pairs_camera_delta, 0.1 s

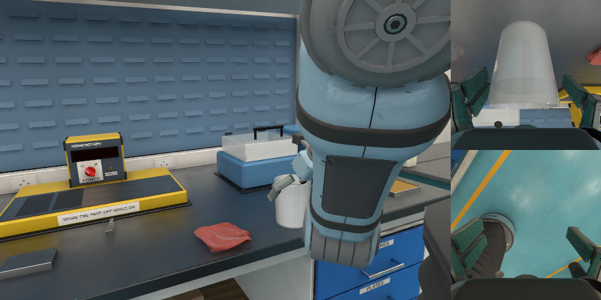R 840 56 433, 4 98 21, 93 4 -37, 120. L 164 108 723, -27 65 71, -88 12 -45, 110. Camera 339, -4 -98 -21

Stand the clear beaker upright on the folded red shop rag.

R: position x=+0 y=+0 z=+0 | L: position x=-1 y=+3 z=+3 rotation rx=+0.5 ry=+0.0 rz=-0.1
